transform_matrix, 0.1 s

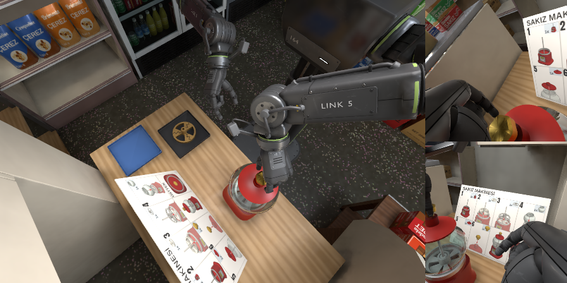R 443 -26 1162, -9 64 -77, 99 14 0, 37, tips 12 5 104, 12 74 106, 6 36 62, -9 34 55, -18 32 50. L 512 187 1168, 1 0 -100, -43 -90 0, 28, tips 13 -11 104, 13 -68 105, 6 -37 62, -8 -34 55, -18 -33 50. Base. Camera 682 199 1667, -25 -31 -92, -77 64 -1
right matrix: -0.112 0.990 -0.090 0.443 0.759 0.144 0.636 -0.026 0.642 0.003 -0.767 1.162; gripper: 0.037; thumb: 0.012 0.005 0.104; index: 0.012 0.074 0.106; middle: 0.006 0.036 0.062; ring: -0.009 0.034 0.055; little: -0.018 0.032 0.050
left matrix: 0.903 -0.430 0.006 0.512 -0.430 -0.903 0.002 0.187 0.004 -0.005 -1.000 1.168; gripper: 0.028; thumb: 0.013 -0.011 0.104; index: 0.013 -0.068 0.105; middle: 0.006 -0.037 0.062; ring: -0.008 -0.034 0.055; little: -0.018 -0.033 0.050
base: 0.000 0.000 0.000

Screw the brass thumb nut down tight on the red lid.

right matrix: -0.112 0.990 -0.090 0.443 0.760 0.144 0.634 -0.025 0.640 0.003 -0.768 1.163; little: -0.018 0.033 0.049
left matrix: 0.903 -0.430 0.003 0.511 -0.430 -0.903 0.005 0.189 0.000 -0.006 -1.000 1.167; gripper: 0.029; thumb: 0.013 -0.012 0.104; ring: -0.009 -0.034 0.054
